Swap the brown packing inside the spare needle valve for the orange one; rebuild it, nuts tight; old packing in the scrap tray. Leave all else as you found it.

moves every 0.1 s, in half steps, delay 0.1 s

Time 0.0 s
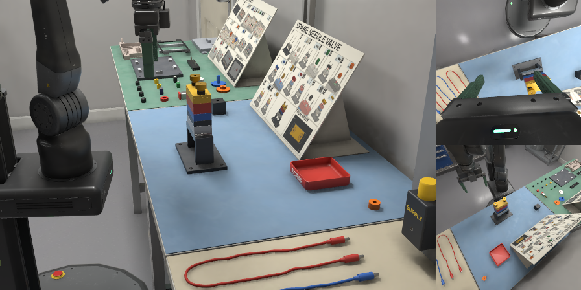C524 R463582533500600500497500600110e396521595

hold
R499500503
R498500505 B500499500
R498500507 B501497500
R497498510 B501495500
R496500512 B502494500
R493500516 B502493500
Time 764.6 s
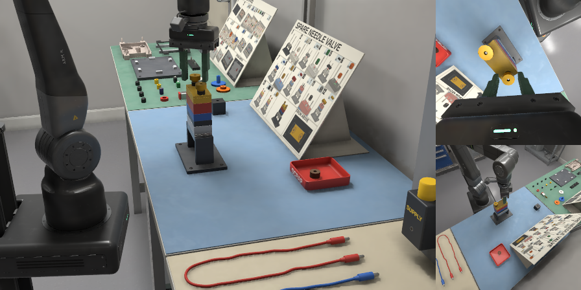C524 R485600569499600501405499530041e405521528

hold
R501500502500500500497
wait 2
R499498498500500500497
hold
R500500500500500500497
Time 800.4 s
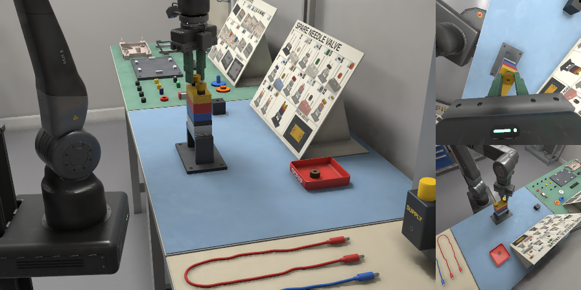C524 R485600569499600501573500569026e406521528

R499500498498522501500
R499500498498522501500
R499500498500524500500
R500500500500522500500
R500500500500516500500
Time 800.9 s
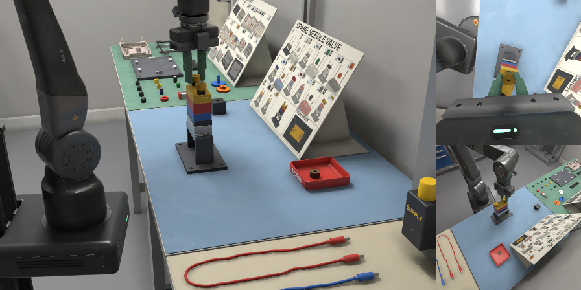C524 R485600569499600501585500553025e406521528

R500500500500510500500
R500500500500510500500
R500500500500510500500
R499500498500508500500
R499500498500508500500
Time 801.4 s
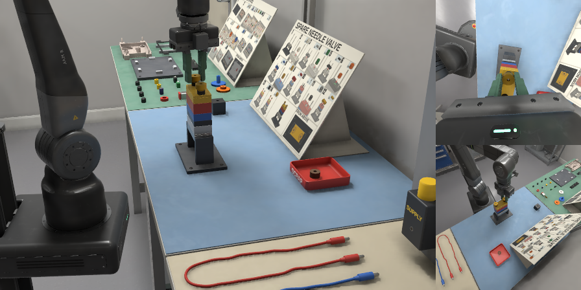C524 R485600569499600501589500546025e406521528

R499500498498510501500
R499500498498510501500
R500500500500498500500
hold
hold
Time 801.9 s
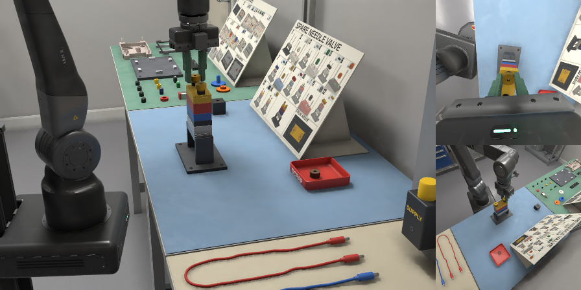C524 R485600569499600500590500543025e406521528

hold
hold
R500500500500500500516
hold
hold
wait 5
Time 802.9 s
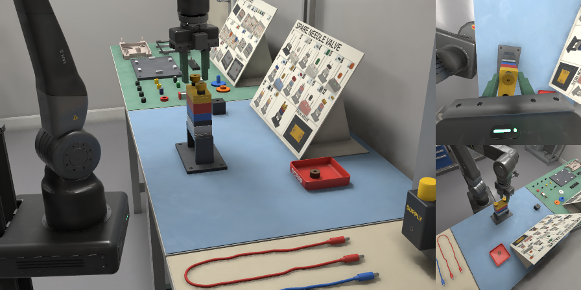C524 R485600569499600500590500543041e406521528

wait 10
R499500498500498500500
hold
R502500499500498500500
hold
hold
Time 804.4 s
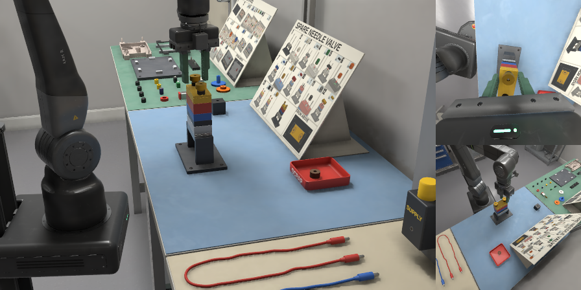C524 R486600569499600500590500544041e406521528

hold
hold
hold
hold
hold
R500498500500500500460
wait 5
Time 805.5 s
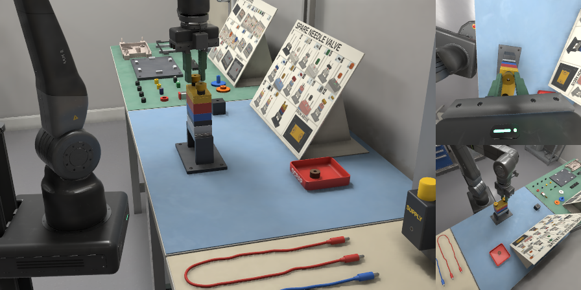C524 R485600569499600500590501544025e406521528

hold
R500500500
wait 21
R500500500500502500500
R500500500500510500500
R500500500500518500500
R500500500500522500500
R500500500500522500500
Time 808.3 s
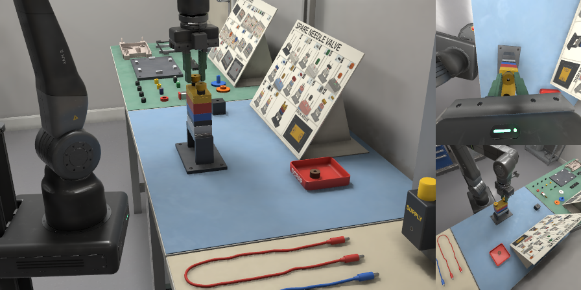C524 R485600569500600500593500537025e406521528

R500500500500522500500
R500500500500520500500
R500500500500516500500
R500500500500512500500
R500500500500508500500
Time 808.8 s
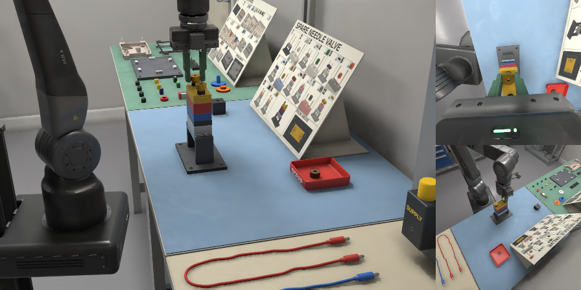C524 R485600569500600500597500523025e406521528

R500500500500508500500
R500500500500510500500
R500500500500510500500
R500500500500510500500
R500500500500508500500
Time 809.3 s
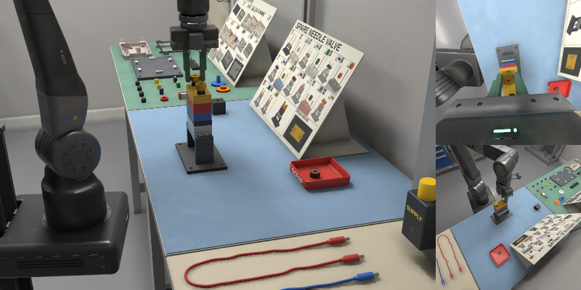C524 R485600569500600500599500517025e406521528

R500500500500498500500
hold
hold
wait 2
R500500500500498500516
hold
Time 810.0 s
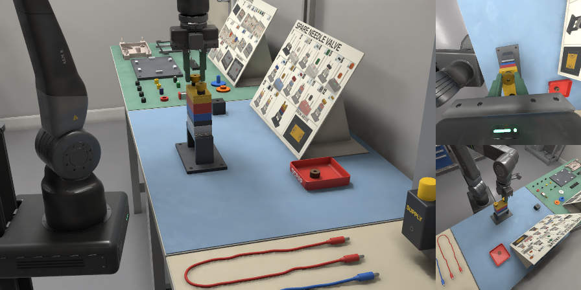C524 R485600569500600500599500516025e406521528

hold
hold
hold
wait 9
R499490498
R499478498500500500539
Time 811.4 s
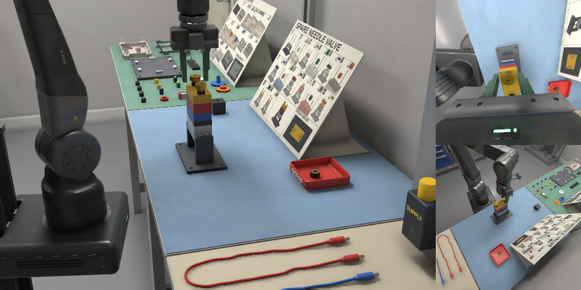C524 R485600569500600500599500517041e406521528

R500464500
R500452504
R491440514
R478434526
R461440543
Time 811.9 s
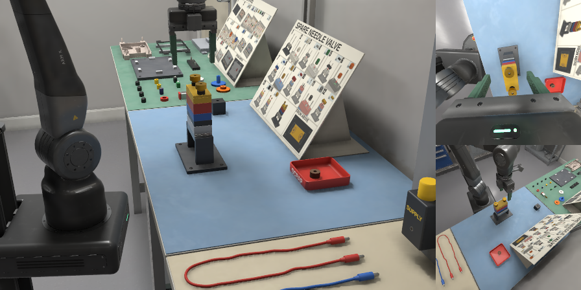C524 R484588572500600500599500517080e404521527

R452452560
R451460560
R455466554
R462472545
R471478535
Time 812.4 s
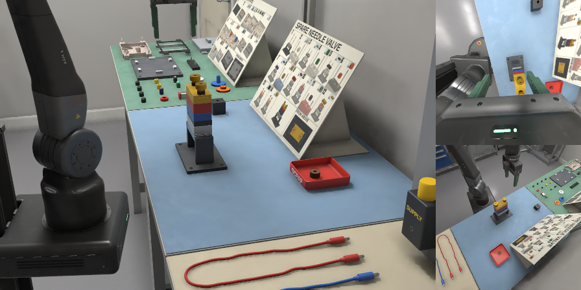C524 R472576586500600500599500517080e404521523

R481484523
R489490515
R494496507
hold
hold
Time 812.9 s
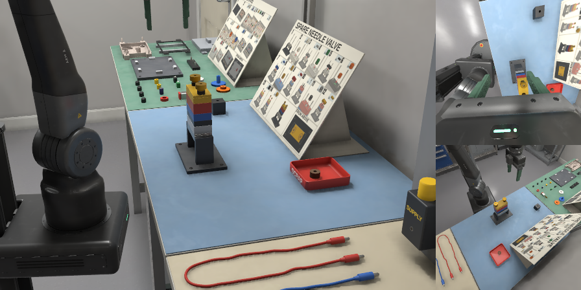C524 R468573591500600500599500517080e406521523

hold
hold
hold
hold
hold
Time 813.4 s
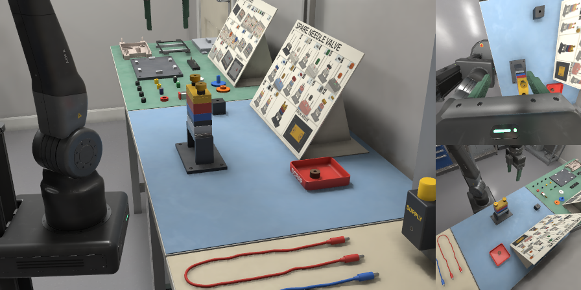C524 R468573591500600500599500517080e406521523

hold
hold
hold
hold
hold
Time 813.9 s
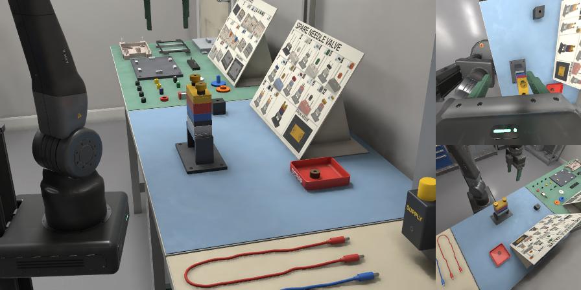C524 R468573591500600500599500517080e406521523

done
